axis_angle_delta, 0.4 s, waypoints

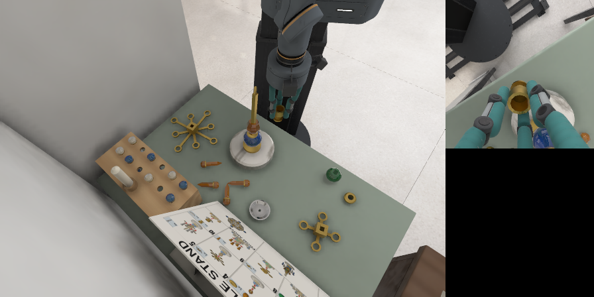R 304 -8 103, -1 0 -100, 35 94 0, 31. Base. Camera 792 -33 706, -48 -17 -86, -21 97 -7

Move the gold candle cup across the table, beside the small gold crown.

position: 6.2 7.0 0.4; rotation: 0.00 -0.03 1.00 7.6; gripper: 2.8
base: 0.0 0.0 0.0
